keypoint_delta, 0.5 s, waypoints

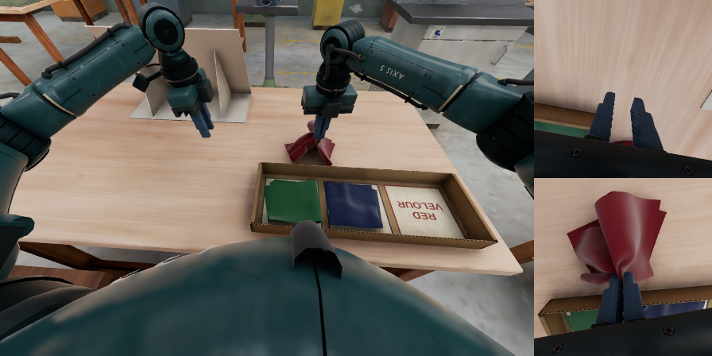R 139 348 422, 0 100 0, 100 0 5, 4. L -149 318 404, 13 99 -1, 9 0 100, 21. Base. Head 10 52. Camera 441, 0 79 62, 100 0 0

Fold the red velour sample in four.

R501468504495499500504499500 L500500500 B500500500 E499500
